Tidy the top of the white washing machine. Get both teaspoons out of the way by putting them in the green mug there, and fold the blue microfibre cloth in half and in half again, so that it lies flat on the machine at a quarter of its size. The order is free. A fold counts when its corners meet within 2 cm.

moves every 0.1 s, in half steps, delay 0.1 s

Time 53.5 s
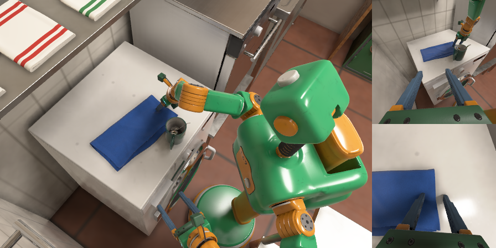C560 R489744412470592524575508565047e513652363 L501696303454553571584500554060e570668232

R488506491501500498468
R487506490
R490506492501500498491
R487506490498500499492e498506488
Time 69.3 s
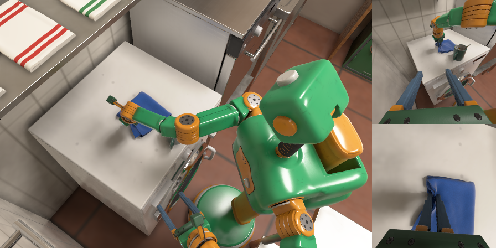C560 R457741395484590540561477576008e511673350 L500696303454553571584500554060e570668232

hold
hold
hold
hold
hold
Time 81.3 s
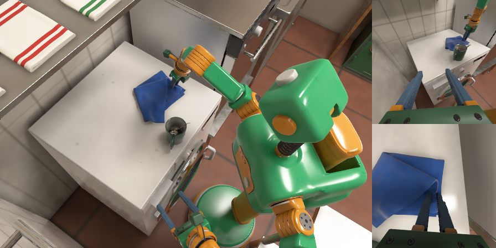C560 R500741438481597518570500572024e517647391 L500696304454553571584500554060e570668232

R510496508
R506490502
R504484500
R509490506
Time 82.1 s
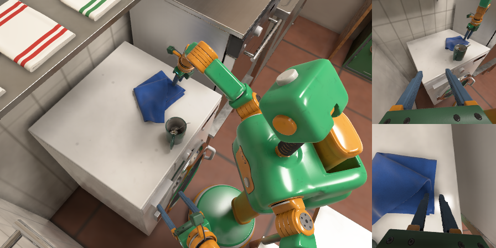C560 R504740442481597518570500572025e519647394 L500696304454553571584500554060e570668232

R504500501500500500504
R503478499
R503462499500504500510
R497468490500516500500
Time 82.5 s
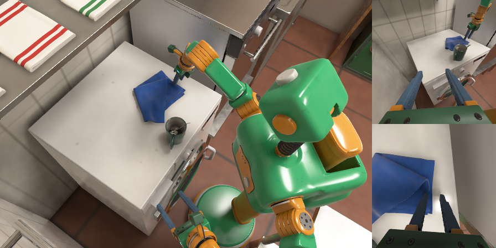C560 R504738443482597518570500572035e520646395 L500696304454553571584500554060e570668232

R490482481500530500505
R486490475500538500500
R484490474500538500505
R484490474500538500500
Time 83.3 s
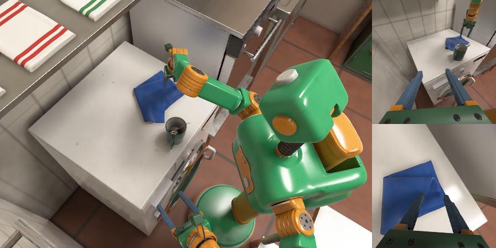C560 R498732434493597525596499529056e512650375 L500696304454553571584500554060e570668232

R484490474500538500505
R486490475500538500500
R486492475499536502500
R493494484499522502500
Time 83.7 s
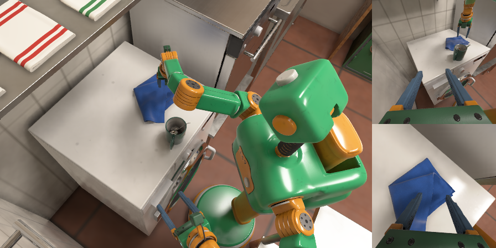C560 R494729428501596526600500498061e510656366 L500696303454553571584500554060e570668232

hold
R502500501
R502500501500500500500
hold
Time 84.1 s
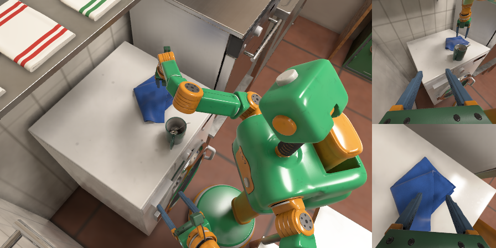C560 R493729427501597526600500495061e510657365 L500696304454553571584500554060e570668232

hold
R501526496500500504477
R502552494500500506473
R502556494500500504500
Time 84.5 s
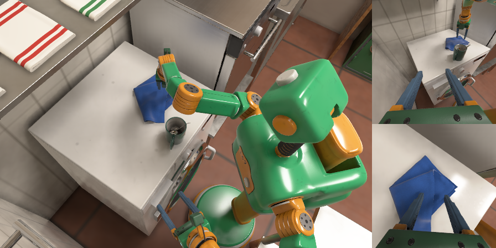C560 R493735427500597526600502494034e509659365 L500696303454553571584500554060e570668232

R501546496
R503526497499500502500
hold
hold
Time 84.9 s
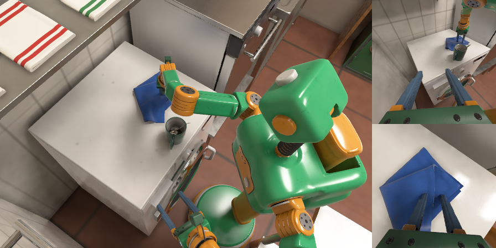C560 R493741426498597526600503494034e508661366 L500696304454553571584500554060e570668232

hold
R498500499500500500490
R494500500500500500490
R491500501500500500490
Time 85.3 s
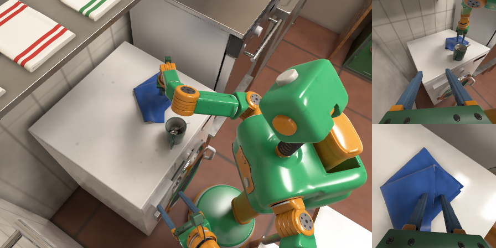C560 R493741426498597526600503494034e508661366 L500696303454553571584500554060e570668232

R491500501
R491500501
R491500501500500500490
R491500501500500500490
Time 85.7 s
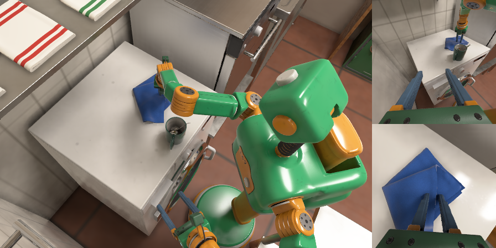C560 R490741426499597526600503494015e508663366 L500696303454553571584500554060e570668232

R493500501499500502493
R496500500499500502493
R500498500500500500495
R502490501
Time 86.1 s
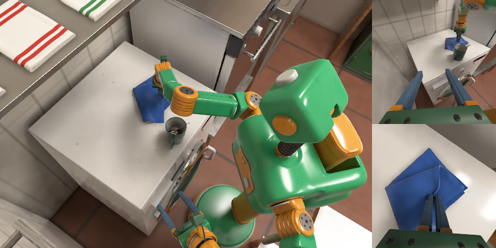C560 R489741426498597526600503494003e508663367 L500696303454553571584500554060e570668232

R502482501
R503476499
R503474499
R502484501
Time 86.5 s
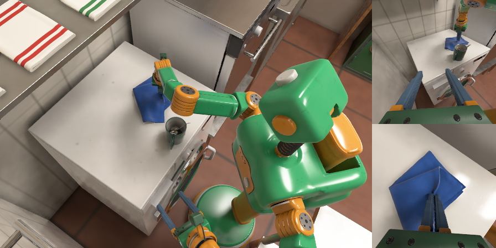C560 R489736426498597526600503494003e508661366 L500696304454553571584500554060e570668232

hold
hold
hold
hold
R499486513501486498500
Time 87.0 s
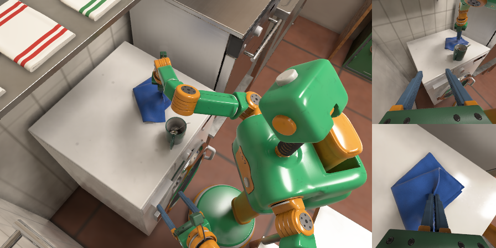C560 R489735426499597526600503494003e509661366 L500696304454553571584500554060e570668232

R498474527501474496500
R495474535501468496500
R494480536501466498500
R493484538500466500500
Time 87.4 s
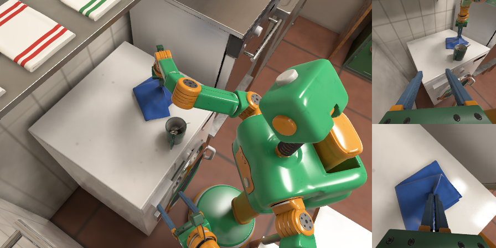C560 R488731432496597526599500513003e509658370 L500696303454553571584500554060e570668232

R493490538500464500500
R494496536502464501500
R492500536502464501500e508490544
R493506534502466501500
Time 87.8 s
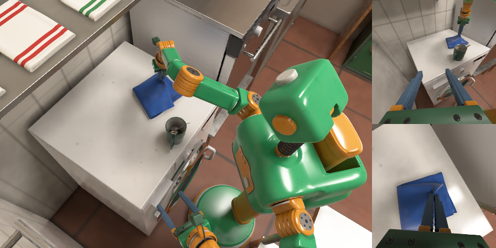C560 R486729441490597523591500541002e511655382 L500696304454553571584500554060e570668232

R493510534499466502500
R493516534499466502500
R492520531502468501500
R491524527502470501500
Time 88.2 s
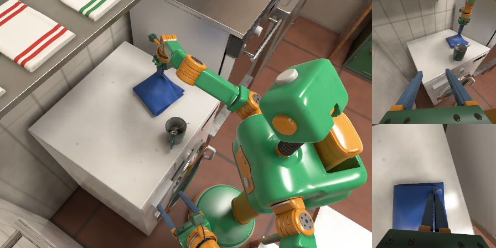C560 R484733448484597520578500562002e512657392 L500696304454553571584500554060e570668232

R494522521501474503500
R497514512501484503500
hold
R503498499
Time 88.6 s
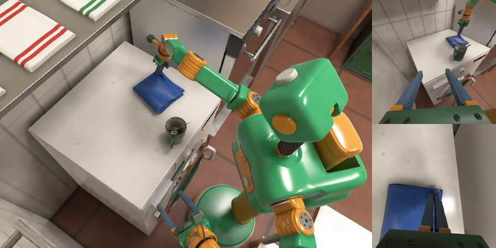C560 R483736452481597518570500572002e514660396 L500696304454553571584500554060e570668232

hold
hold
R504508500
R504516500
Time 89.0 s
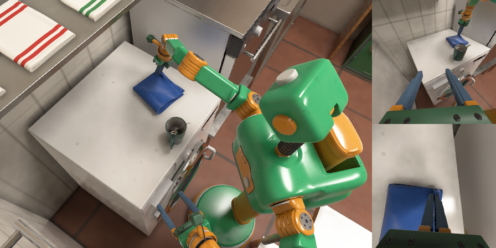C560 R483736452481596518570500572002e514659396 L500696304454553571584500554060e570668232

R504516500
R504512500
R504506500
R504502500500500500513
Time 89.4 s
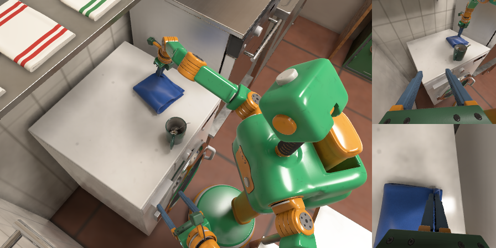C560 R484740452481596518570500571002e513661397 L500696304454553571584500554060e570668232

R507500503
R510500506500500500517
R512498509
R510496508
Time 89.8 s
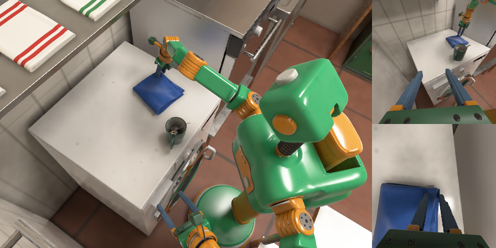C560 R485740453481597518570500571026e514661398 L500696304454553571584500554060e570668232

R507490505
R506484502
R510488506
R515498510
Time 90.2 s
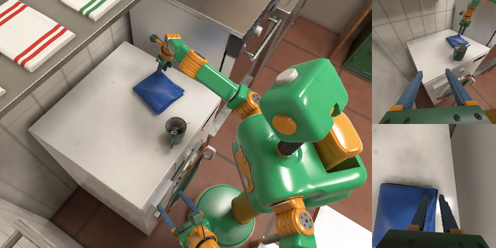C560 R486738454481597518570500571026e514660399 L500696304454553571584500554060e570668232

R516508513
R514512512
R509508506
R504498500
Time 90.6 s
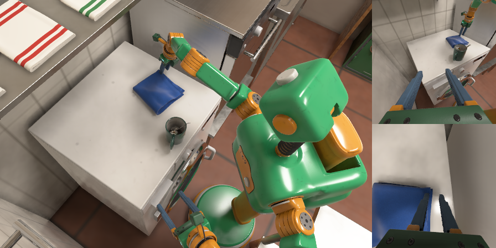C560 R489740457481597518570500571026e516661401 L500696304454553571584500554060e570668232

R506476491
R511458483
R520452471
R528458457500500500503
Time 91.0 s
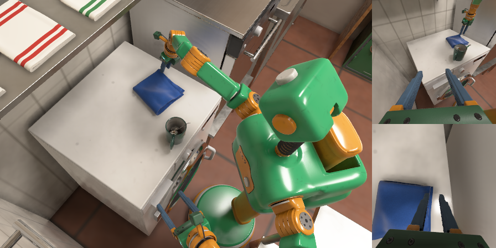C560 R490734455481596518570500571026e516657399 L500696304454553571584500554060e570668232

R536472443
R541486437
R543498435
R541506441
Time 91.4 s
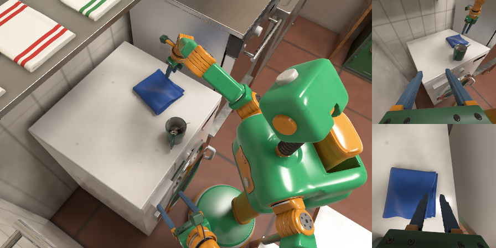C560 R497729443480596519570500572029e517646390 L500696304454553571584500554060e570668232

R526508461
hold
hold
hold
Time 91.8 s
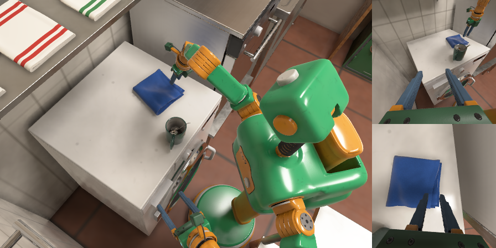C560 R501730437481596519570500572029e519642385 L500696303454553571584500554060e570668232

hold
hold
R504518491497500501500
R502536484497500503500
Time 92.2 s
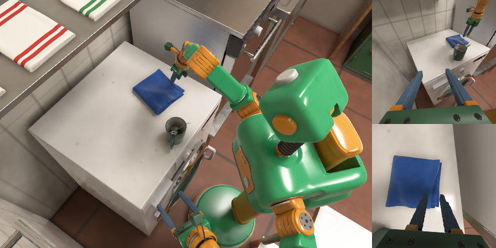C560 R501730437481597518570500572029e519642385 L500696304454553571584500554060e570668232

R502540484497500503500
R503532488
R503526493499500502500
R502522494
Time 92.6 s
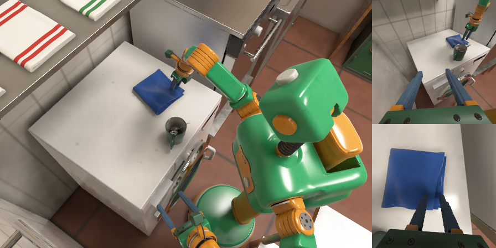C560 R501738434480597516570503572029e519643388 L500696304454553571584500554060e570668232

hold
R503502499500500500490
R501500498500500500490
R498500495500500500492
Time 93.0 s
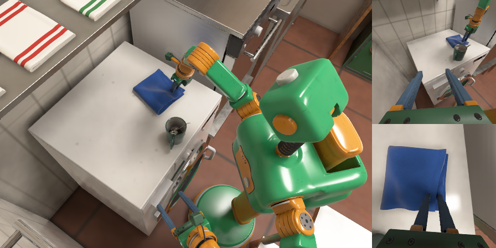C560 R501741433479596516570503571019e519644390 L500696304454553571584500554060e570668232

R496500494
R497500492499500502496
R497500492
R497500492500500500495
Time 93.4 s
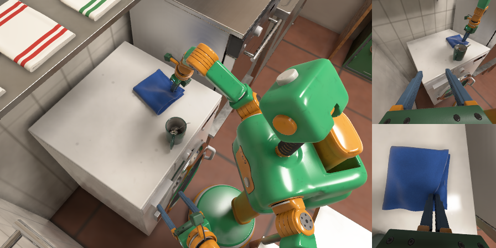C560 R499741432479596516570504571004e519644389 L500696304454553571584500554060e570668232

R496500494
R496500494
hold
R501498498
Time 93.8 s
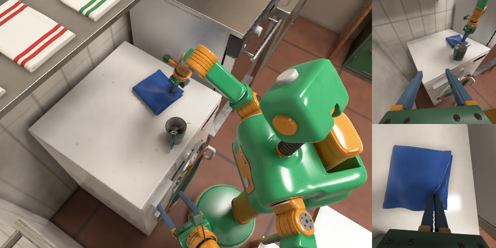C560 R498741431479596516570503571002e518644388 L500696304454553571584500554060e570668232

R503492499
R503486499
R502486501
R502486501
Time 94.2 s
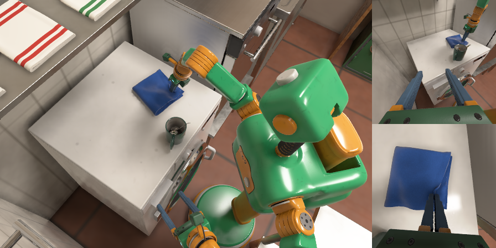C560 R498739431479596516570503571002e518644387 L500696304454553571584500554060e570668232

hold
hold
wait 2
R504498506
R507498514
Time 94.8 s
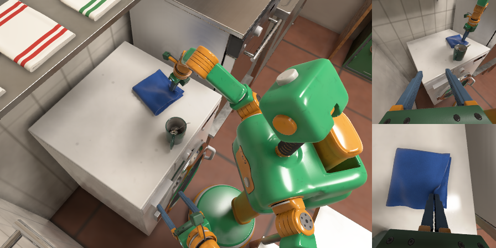C560 R498737431479596516570503571002e519643386 L500696304454553571584500554060e570668232

R509502516
R509506516
R507510514
R505512509
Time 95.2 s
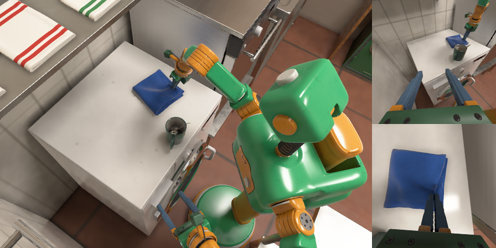C560 R500738434479597516570503571002e519644389 L500696304454553571584500554060e570668232

R503510503
R503506499500500500510
R506502502500500500508
R509500506500500500513
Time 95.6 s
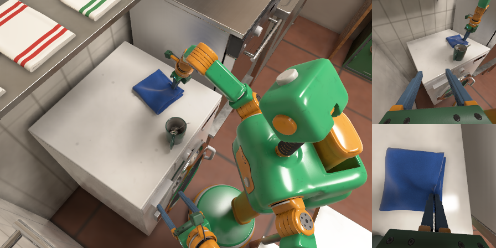C560 R500740435479597516570503571006e519645391 L500696304454553571584500554060e570668232

R510500508
R509500506
R506500502
R504500501
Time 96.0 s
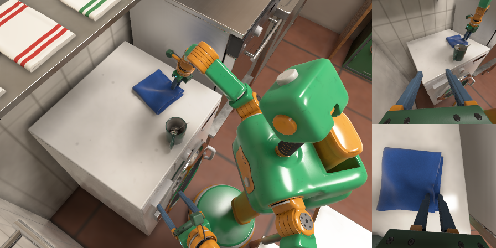C560 R502740437479597516570503571019e519645392 L500696304454553571584500554060e570668232

hold
hold
hold
R504500500499500502504
R504500501496500505500
